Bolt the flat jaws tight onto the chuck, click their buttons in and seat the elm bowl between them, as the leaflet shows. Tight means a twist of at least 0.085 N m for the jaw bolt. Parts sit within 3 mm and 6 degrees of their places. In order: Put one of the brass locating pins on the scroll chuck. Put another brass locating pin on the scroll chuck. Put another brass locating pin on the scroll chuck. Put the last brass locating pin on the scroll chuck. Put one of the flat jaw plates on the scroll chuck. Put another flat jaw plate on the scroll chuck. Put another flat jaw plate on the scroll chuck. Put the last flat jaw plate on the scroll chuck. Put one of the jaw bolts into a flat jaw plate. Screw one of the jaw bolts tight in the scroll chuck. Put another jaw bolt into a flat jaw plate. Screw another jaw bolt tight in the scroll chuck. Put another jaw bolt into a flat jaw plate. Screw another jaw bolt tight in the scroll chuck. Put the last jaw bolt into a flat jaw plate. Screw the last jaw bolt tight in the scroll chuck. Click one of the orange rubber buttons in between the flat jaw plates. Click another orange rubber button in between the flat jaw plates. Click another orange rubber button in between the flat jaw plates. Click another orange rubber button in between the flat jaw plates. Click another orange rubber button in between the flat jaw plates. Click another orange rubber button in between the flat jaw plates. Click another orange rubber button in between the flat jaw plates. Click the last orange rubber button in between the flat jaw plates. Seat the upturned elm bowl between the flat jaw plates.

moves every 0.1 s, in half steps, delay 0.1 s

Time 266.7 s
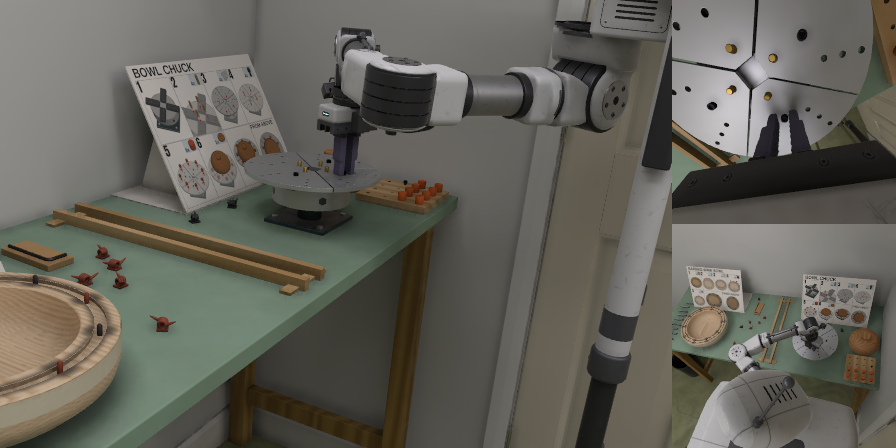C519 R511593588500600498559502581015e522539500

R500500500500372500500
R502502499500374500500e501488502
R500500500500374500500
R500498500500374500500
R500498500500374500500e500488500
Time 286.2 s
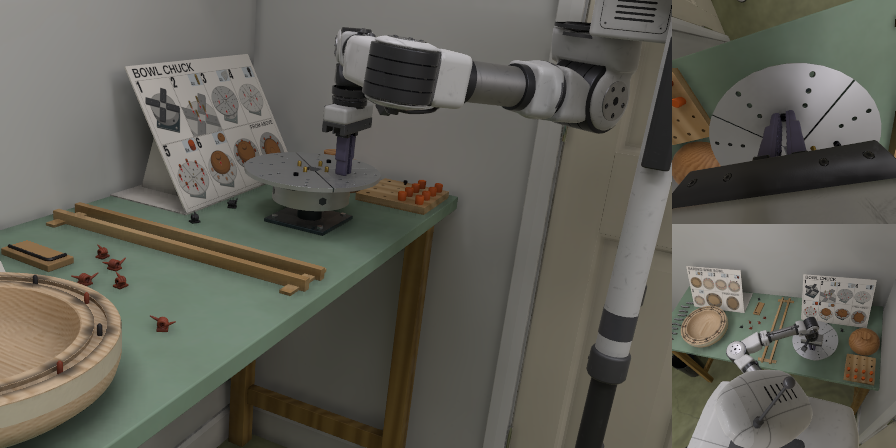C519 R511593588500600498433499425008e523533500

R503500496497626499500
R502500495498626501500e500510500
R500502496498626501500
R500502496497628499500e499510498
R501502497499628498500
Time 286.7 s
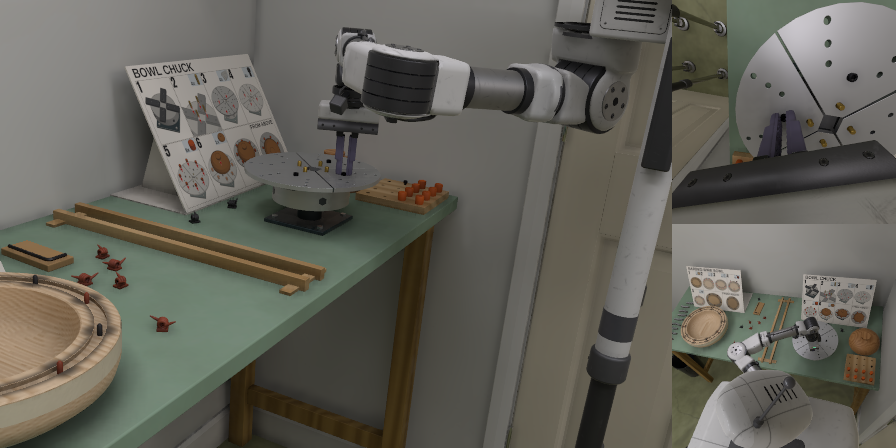C519 R511593588500600498404501527009e522536500

R501502497500628500500e501504502
R502502499500626500500
R502502499498626501500e499506498
R502502499500628500500
R501502497500628500500
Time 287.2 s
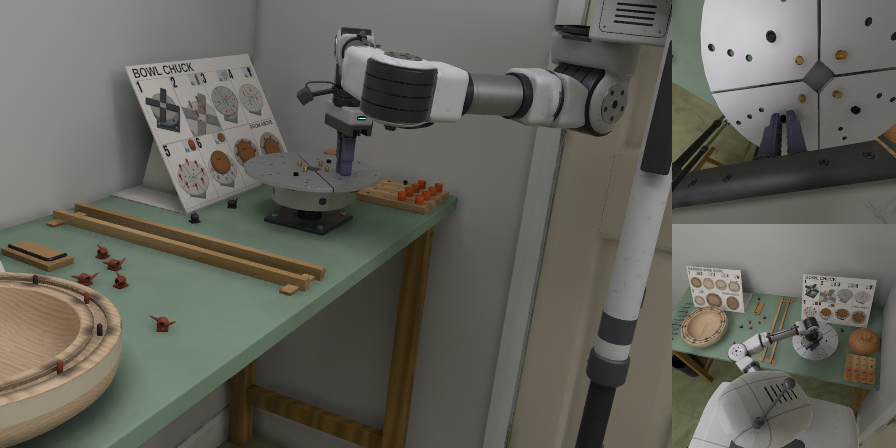C519 R510593588500600497482503598009e522538500

R501502497499628498500e499510498
R501502497497626499500
R499502498498626501500e498506501
R499502498500626500500e499506498
R499502498500600500500
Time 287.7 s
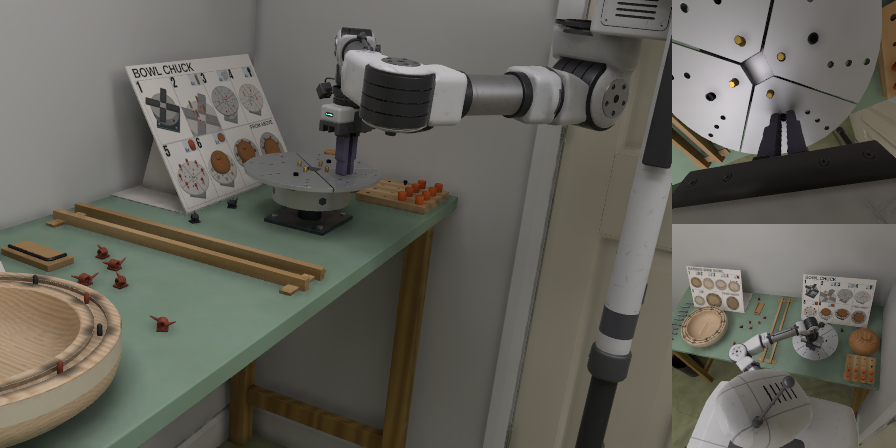C519 R511593588500600497581502559009e522540500

R499502498500554500500
hold
hold
hold
R500502500500498500514
hold
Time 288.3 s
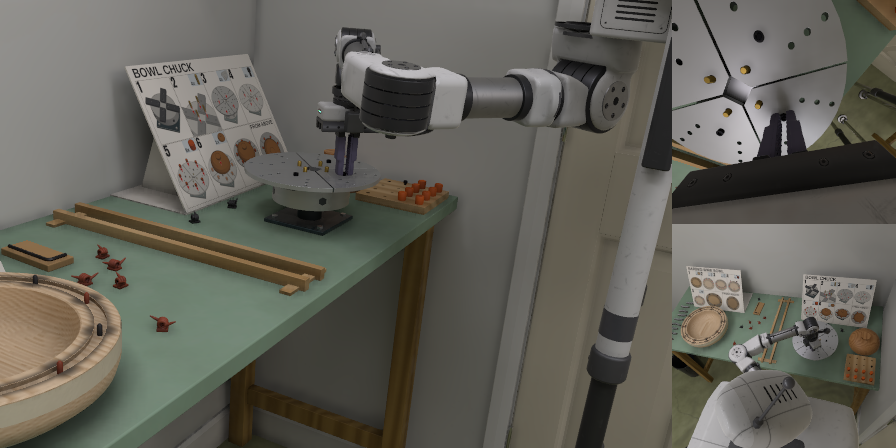C519 R511593588500600497596500527008e522541500

hold
hold
hold
hold
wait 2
R503482505
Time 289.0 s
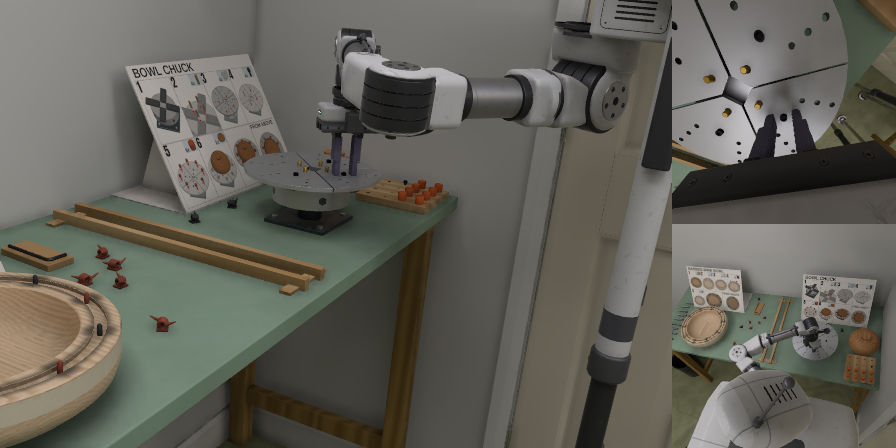C519 R511593588500600497596500528022e522541500

R509468516500496500500
R522470541500484500500e482476535
R534486563499468498500e472482558
R539496572501452497500e472484570
R538500570502442499500
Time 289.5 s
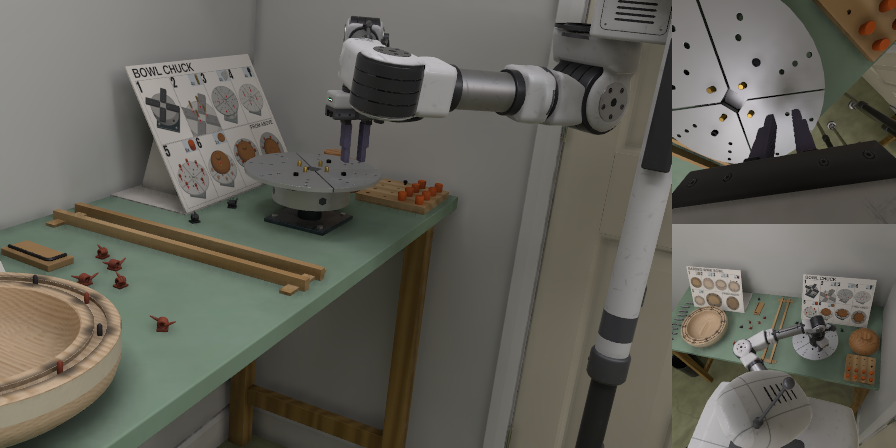C519 R517588599501600497588501547022e517536511

R536500567502436499500
R536498567502434499500
R536500567502434499500e484488568
R536500567500434500500e486484571
R536500567500434500500e489486572
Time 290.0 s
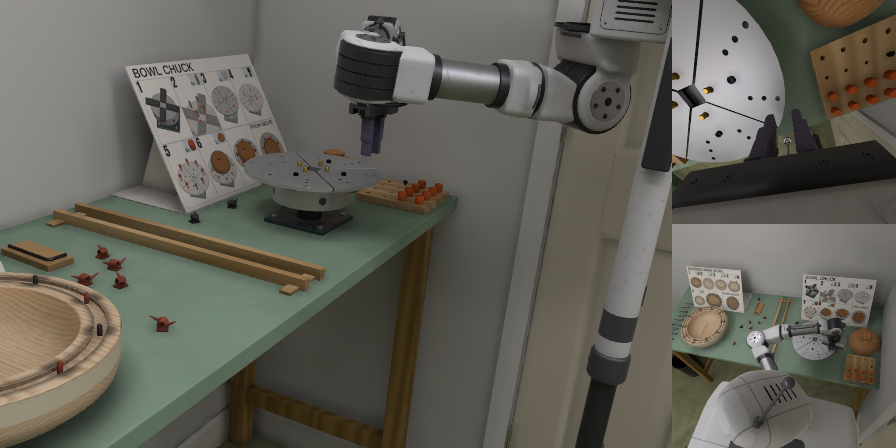C519 R525588616500600498548501588022e513534528

R536500567502434499500e492492574
R536500567501436497500e495492571
R535500565499436498500e498490572
R535500565500434500500e502486576
R536500567500434500500e505490577
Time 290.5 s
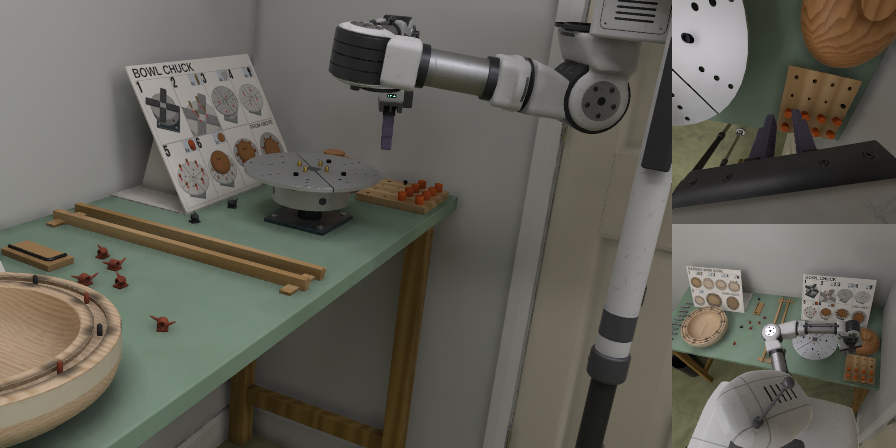C519 R534588633500600499492501600022e511531547

R536502567500434500500e507490573
R535506565499434498500e511494576
R534510563497434499500e513494570
R534516563497436499500e516498573
R534528559498436501500
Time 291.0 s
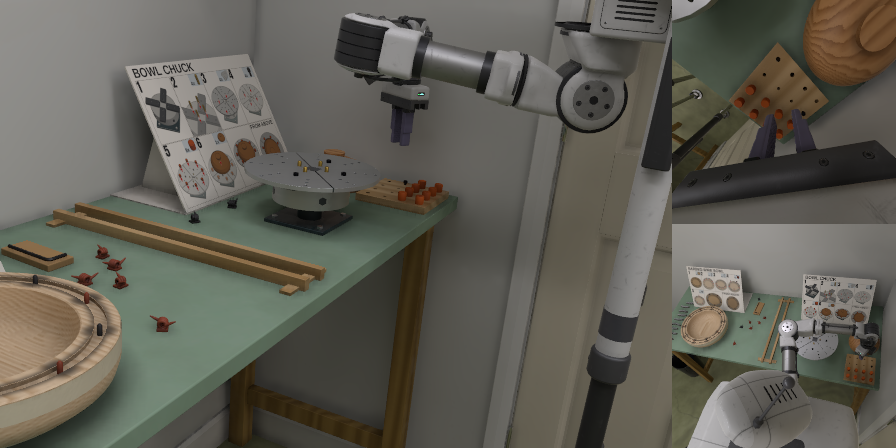C519 R543590650500600497439502579022e514529566

R532538555500436500500
R525556546500444500500
R519568535500456500500e512530539
R510568519500474500500e507526521
R504554507
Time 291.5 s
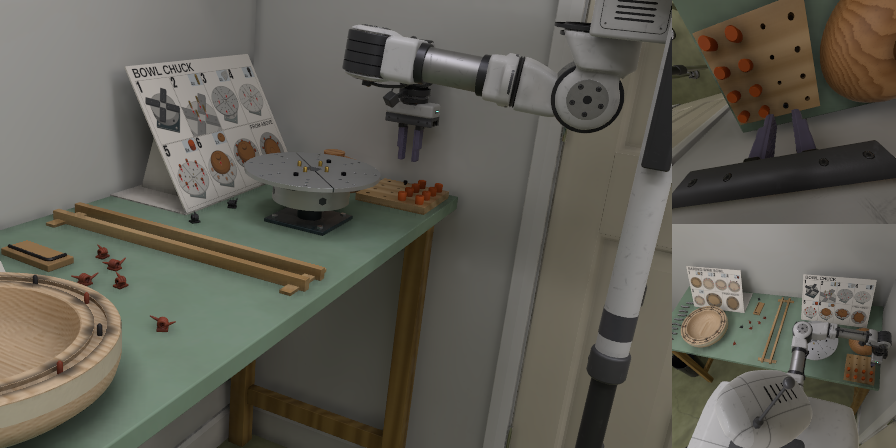C519 R548604661500600497411501546022e518536578

R501532502
hold
R500502500500500500500
hold
R500502500
R500510500
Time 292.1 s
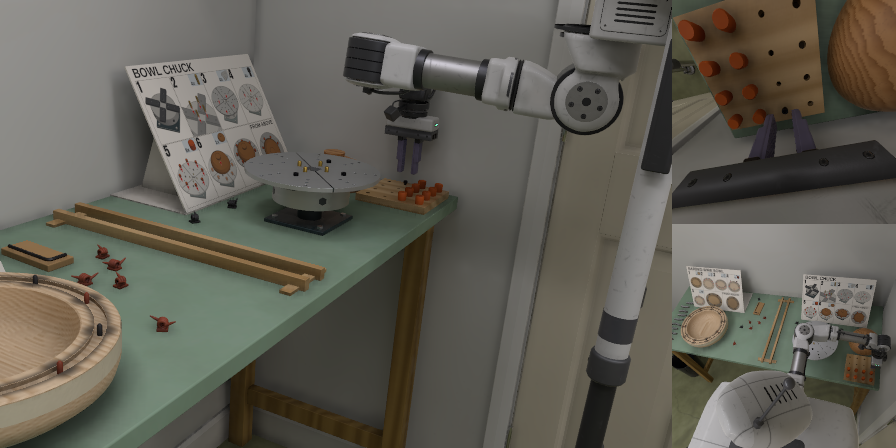C519 R548608661500600497411501545022e518538579

R500522500
R498530501
R498528501
R499518498
hold
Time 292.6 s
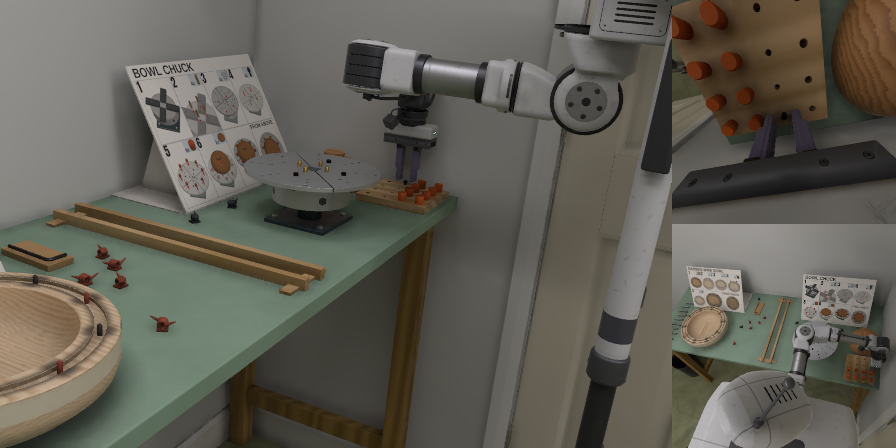C519 R548614661500600497411502546022e518541579

R500500500
hold
hold
hold
R500500500500500500477
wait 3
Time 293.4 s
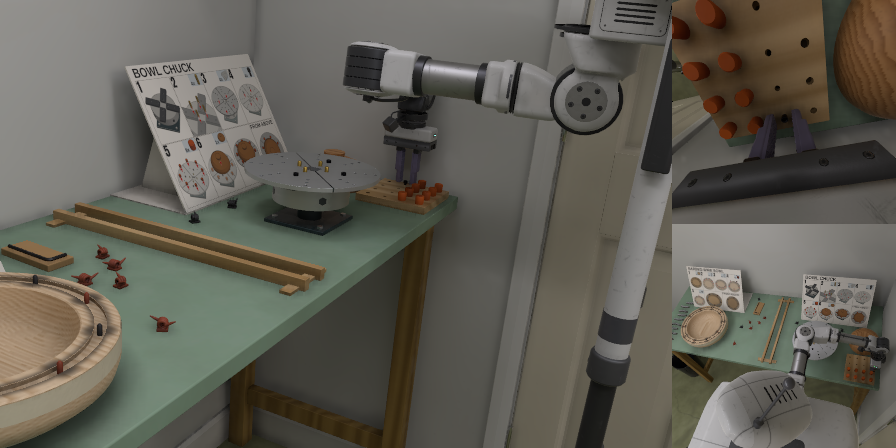C519 R548614661500600497411501545014e518542579

hold
hold
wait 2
R500484500
R500464500500498500500
R496436497500490500500e497460490
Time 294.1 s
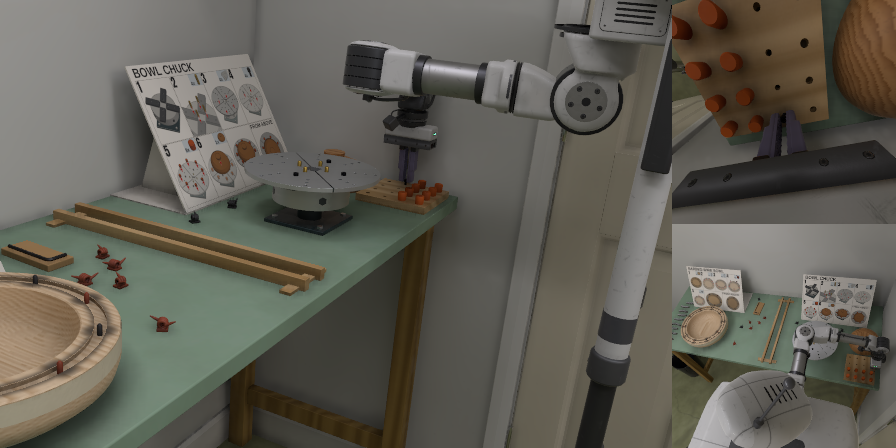C519 R548611661500600497411501545009e518540579

R492418493499478498500e496450484
R483408486501448497500e494448476
R474414477501420497500e491452462
R457424466499400498500e488454448
R444438455499390498500e487460439
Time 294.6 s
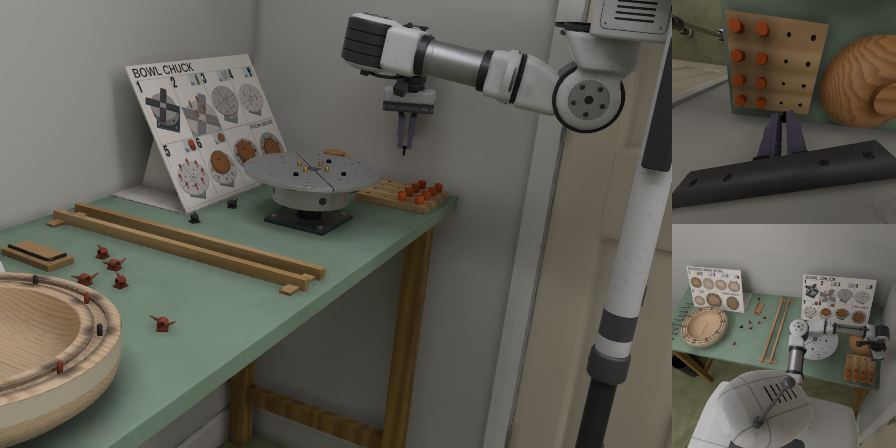C519 R543590657501600499400501494009e516527571

R434458445499384498500e486464423
R429478440499382498500e489468420
R424490439499382498500e491476421
R423498437500382500500e495480423
R423502437500382500500e499480426
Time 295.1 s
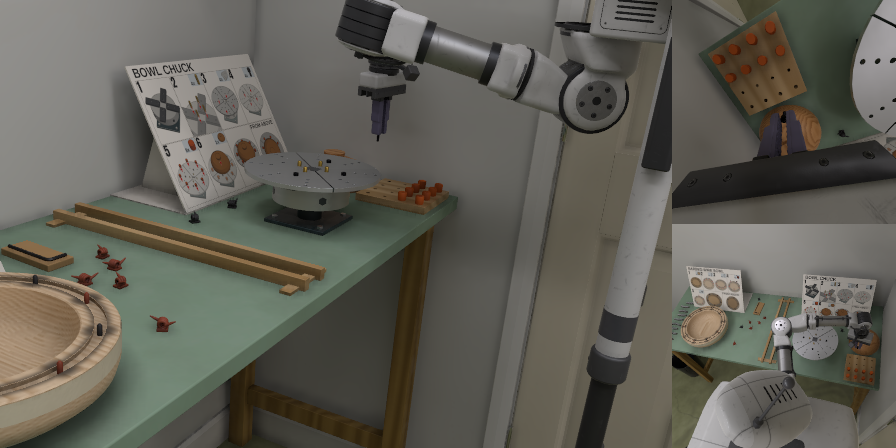C519 R525584641501600501454501411009e513520551

R423500437500382500500e503478433
R423498437499384498500e506476440
R423500437497384499500e508476443
R423500437497382499500e509478450
R425500436497382499500e511478453
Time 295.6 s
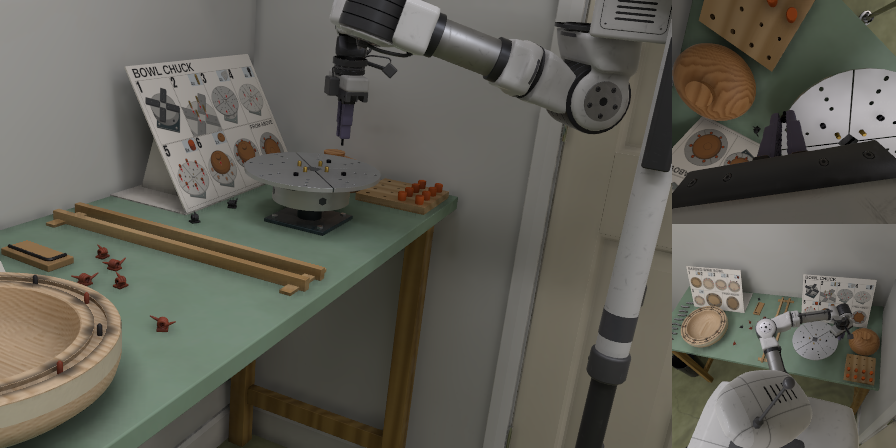C519 R506584625499600499554500416009e515514536

R424502434497384499500e513478457
R425502436497386499500e512480464
R426500438499400498500e511486465
R429502440500418500500e508492468
R440514448500448500500e503504476
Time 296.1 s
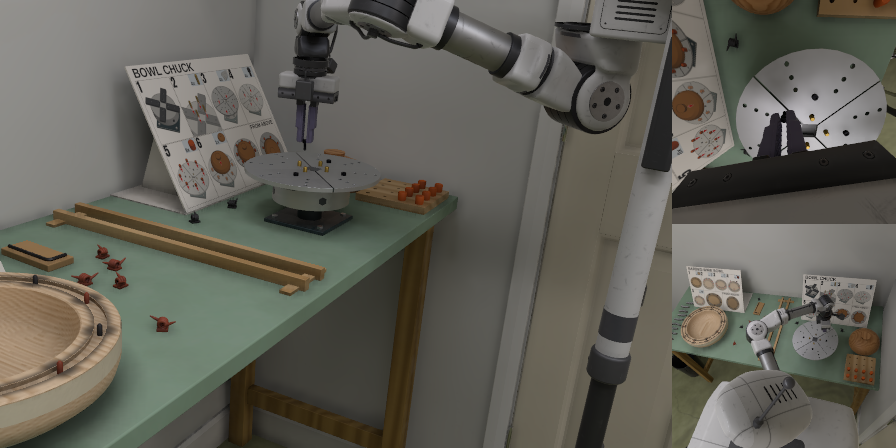C519 R487584609500600497600500492009e518510527

R454524461498472501500
R474520477
hold
R500502500
hold
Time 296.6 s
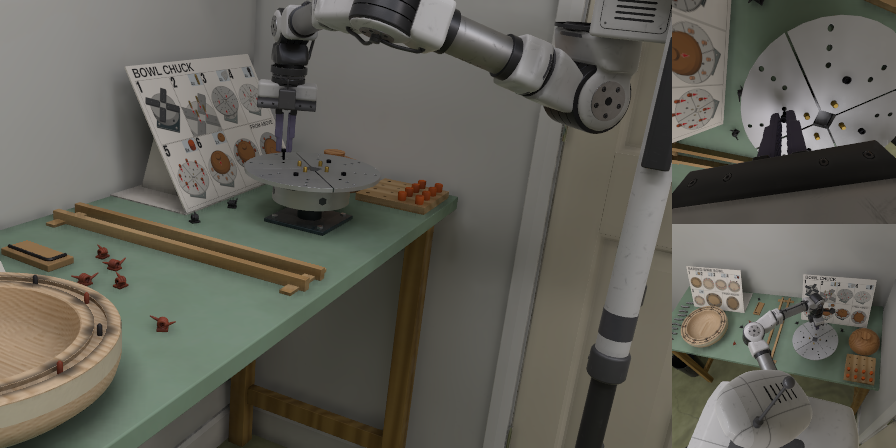C519 R481587603500600497600500504009e518512524

hold
hold
R501502502
R501506502
R501508502
R500508500
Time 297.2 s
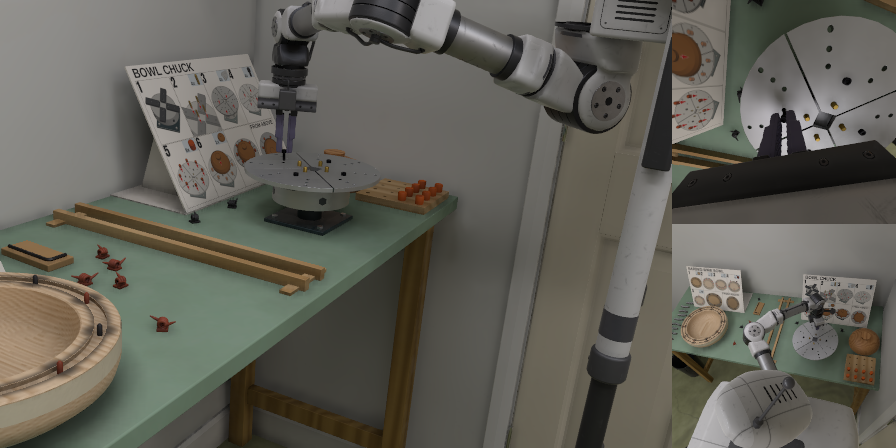C519 R481588603500600497600500504009e517513525

R500508500
R500508500
R500510500
hold
hold
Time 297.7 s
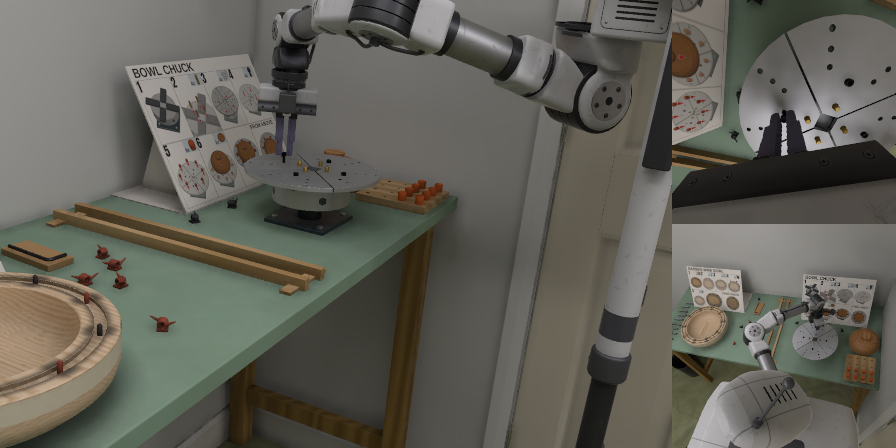C519 R481590603500600497600500504008e517514525

hold
hold
hold
R500502500
R502504499
R502508499
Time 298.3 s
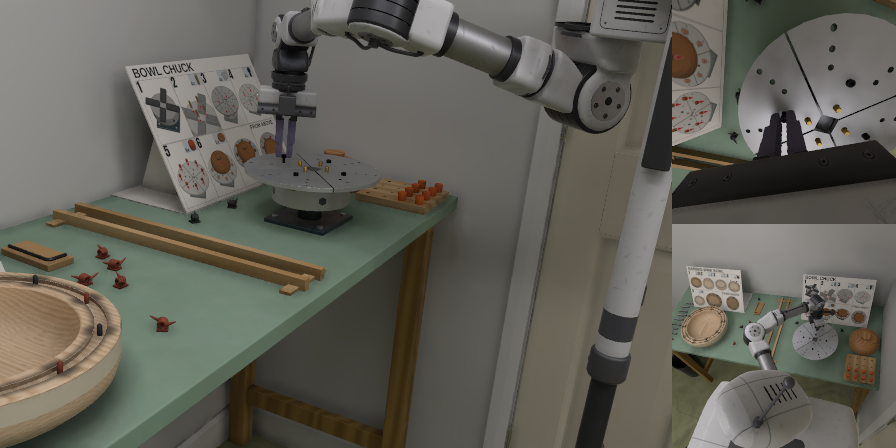C519 R481590603500600497600500504008e517514525

R502510499
R500508500
hold
hold
R502504499501548497500e498508496
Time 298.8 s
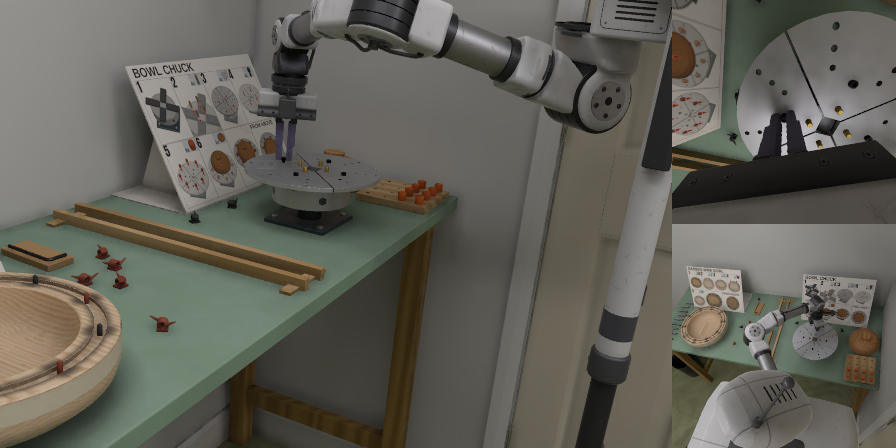C519 R481591603500600497600500504008e517514525

R502504499499598498500
R502504499499624498500e495526491
R502504499499628498500
R502504499499628498500e495524496
R502504499499628498500
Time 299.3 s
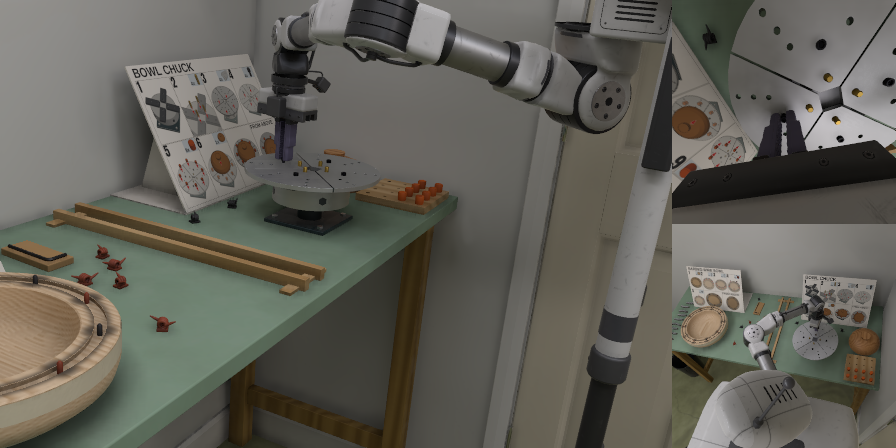C519 R481592603500600497567498426008e516520523

R502504499499628498500e496518497
R502504499499628498500
R502504499497628499500e496520497
R500504500497628499500
R500504500499628498500e497516499
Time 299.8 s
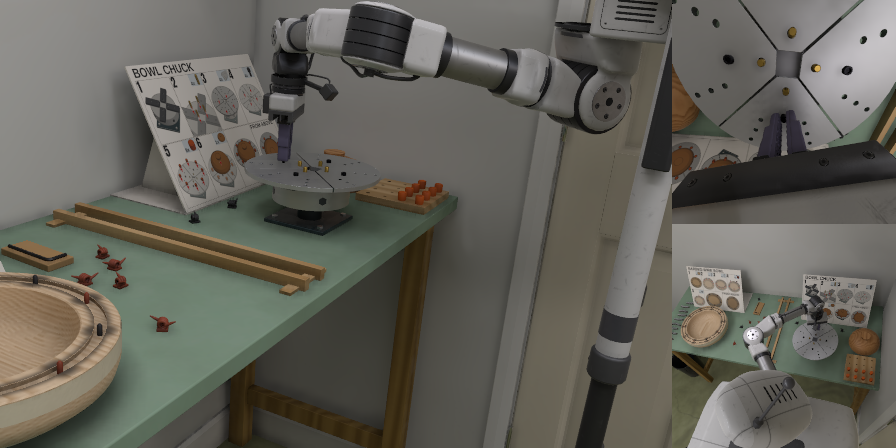C519 R481592603500600497463497407008e515525522

R500504500499628498500
R502504499499628498500e500512496
R502504499499628498500
R502504499499626498500e499512498
R502504499499626498500
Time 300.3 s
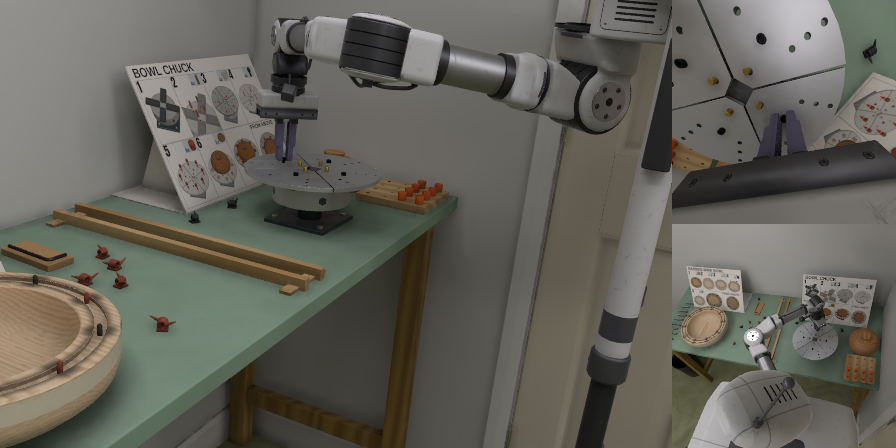C519 R481592603500600497400500493008e515528522

R502504499499628498500e499510498
R502504499499628498500
R502504499499628498500e499512498
R502504499499628498500
R502504499499628498500e499512498
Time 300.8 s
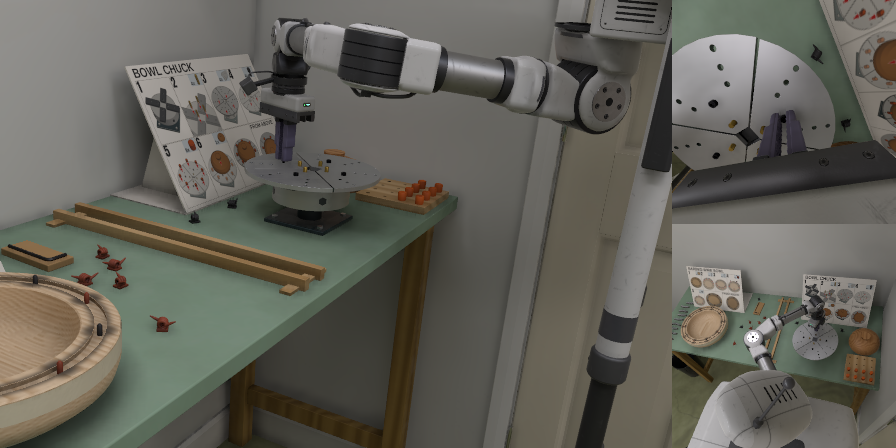C519 R481592603500600497450503586008e514531521

R502504499499628498500
R502504499499628498500e501506497
R502504499499628498500
R502504499499628498500e501506497
R501504497499620498500
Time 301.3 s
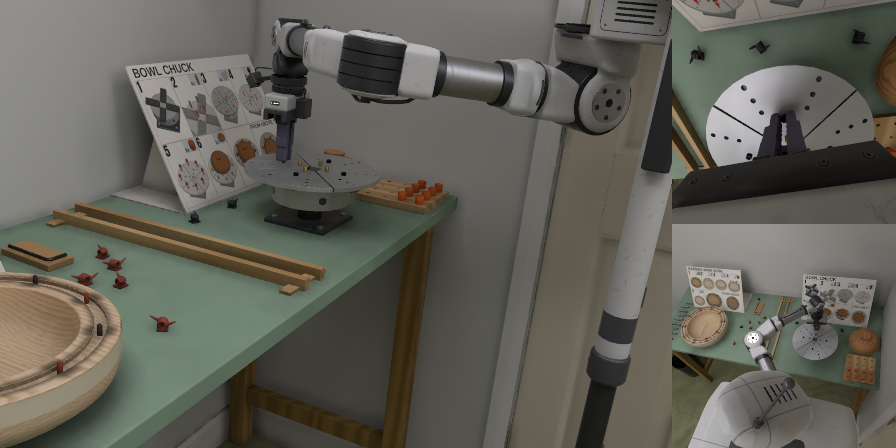C519 R481592604500600497556502583008e514534521

R501500497499578498500
R501496497499532498500
hold
hold
R501496497500500500514
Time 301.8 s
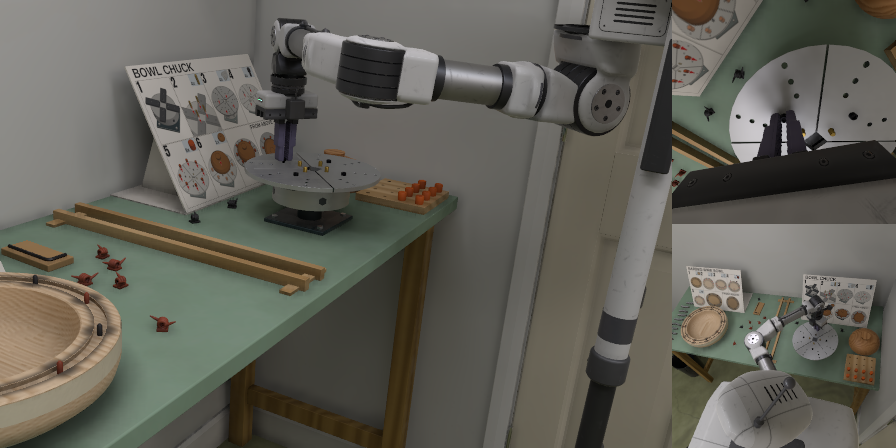C519 R481592604500600498587501550008e514535521

R501496497500500500506
hold
hold
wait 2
R500500500500492500500
R500500500500450500500e499492503
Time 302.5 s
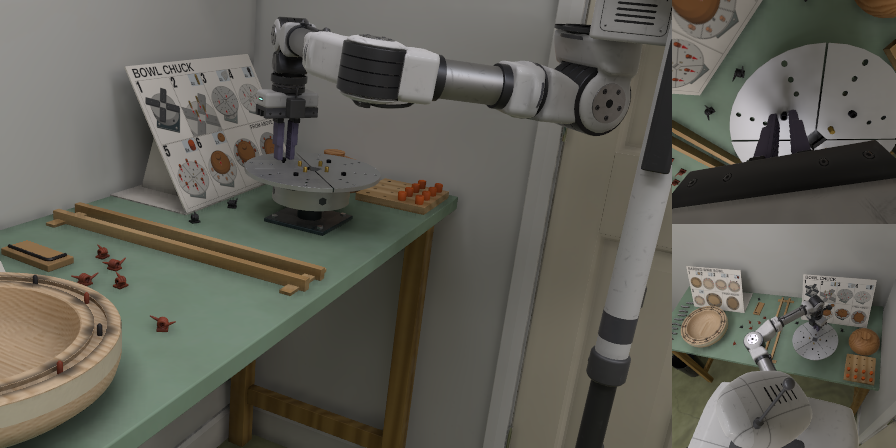C519 R482591603500600497587501550014e514534521

R500500500500406500500
R500500500500380500500e499490503
R501502502500374500500
R500500500500372500500e501486502
R500502500500374500500
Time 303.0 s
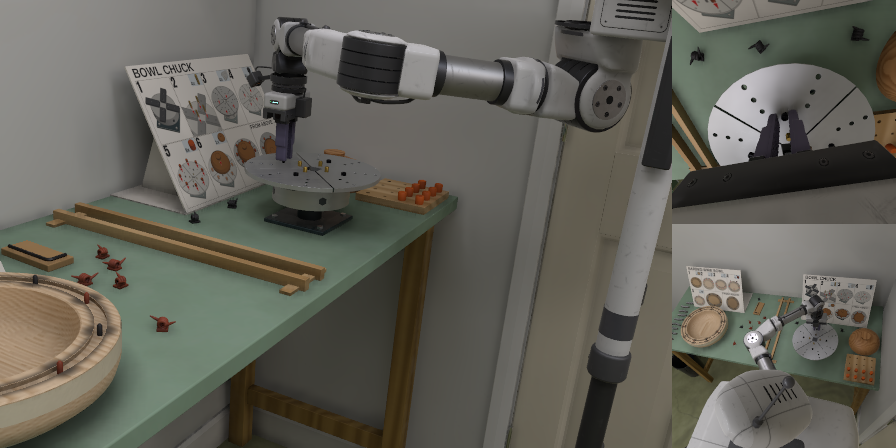C519 R482591603501600497517503599014e514532521

R499500498501374502500e501486502
R500502500501374502500
R500502500500374500500e501486502
R501500502500374500500
R500500500500372500500e501488502
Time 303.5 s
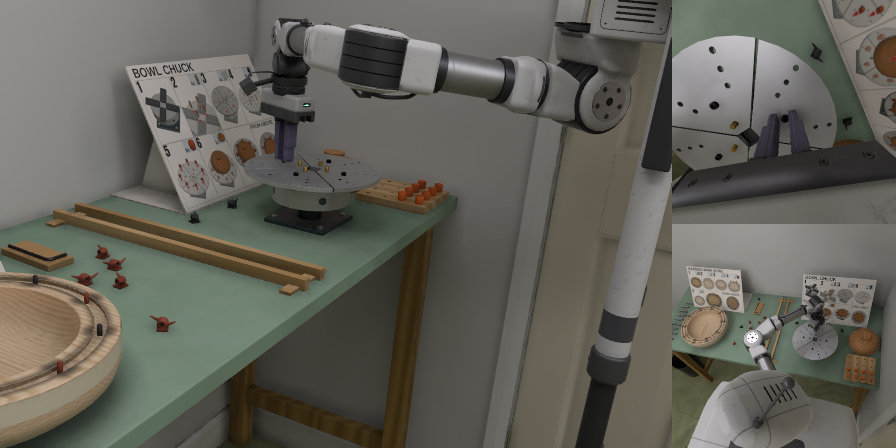C519 R482592603500600497419502558014e515529521

R500502500500372500500e501490502
R500502500500374500500e502482504
R500500500500374500500
R500500500500374500500e503484501
R500500500501374502500
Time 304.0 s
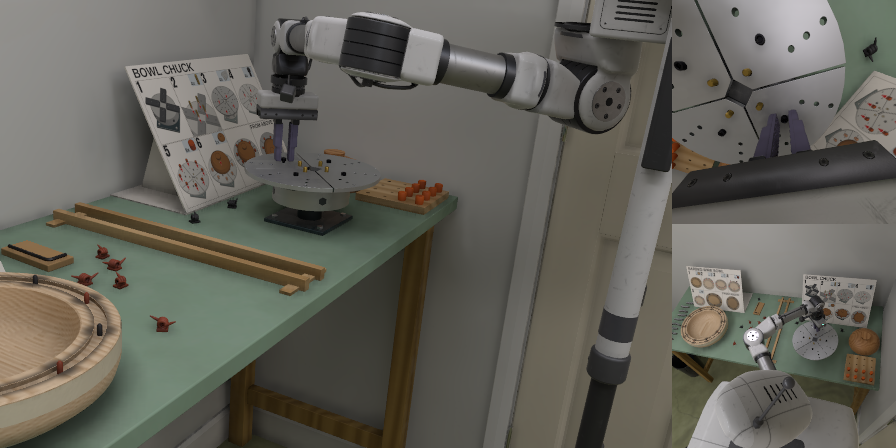C519 R482592603501600497412499452014e515526522

R500500500501374502500e502482504
R500500500500374500500
R500502500500372500500e503480505
R500502500500372500500
R500500500501374502500e504480503
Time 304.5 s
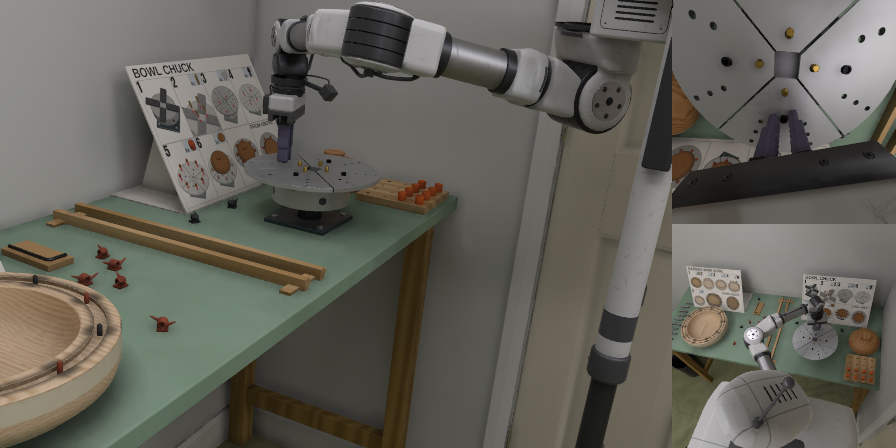C519 R482592603500600497505497400014e516522523

R500500500501374502500
R500500500501374502500e505476504
R500502500502374499500
R500502500502374499500e505474509
R500500500501382502500
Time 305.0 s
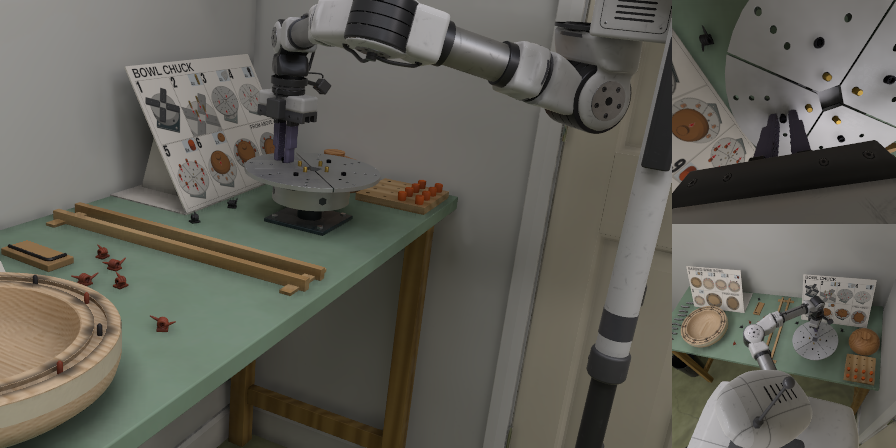C519 R482592603501600497592498460014e516517524

R501498502501424502500
R501500502500468500500
hold
hold
R499500498500502500486
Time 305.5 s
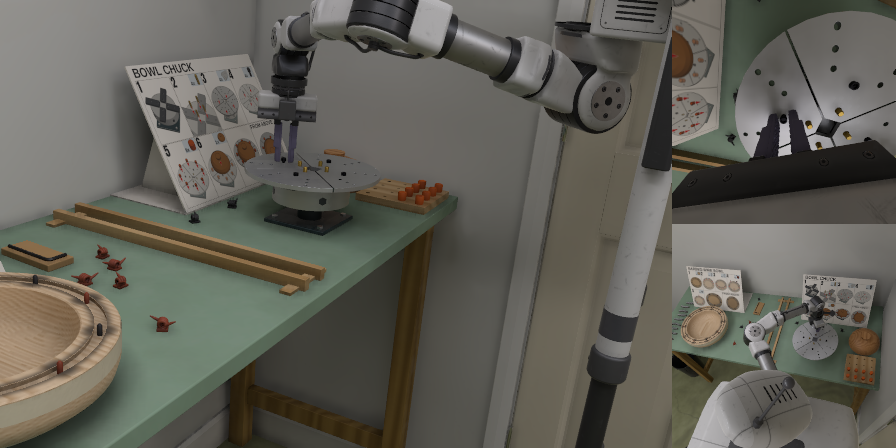C519 R482592603500600497600500505014e517515525

hold
R500500500
hold
hold
hold
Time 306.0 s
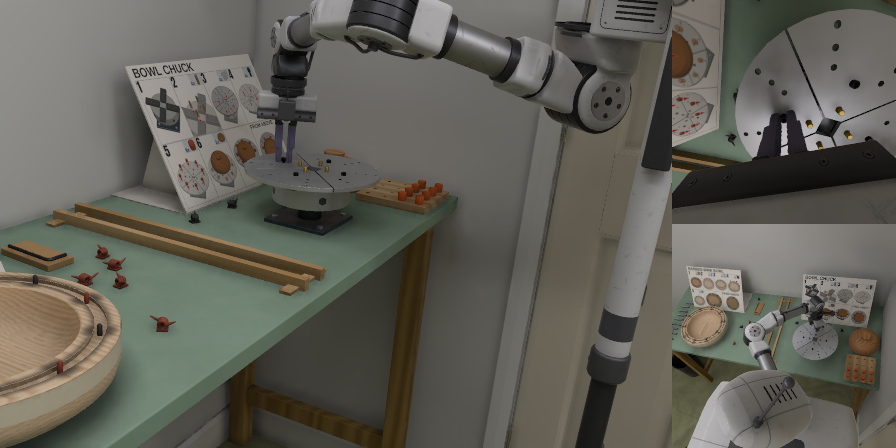C519 R481592603500600497600500505009e517515524

R500500500500508500500
R500500500500550500500e500506496
R500500500500594500500
R500500500499620498500e495520496
R503500501499626498500
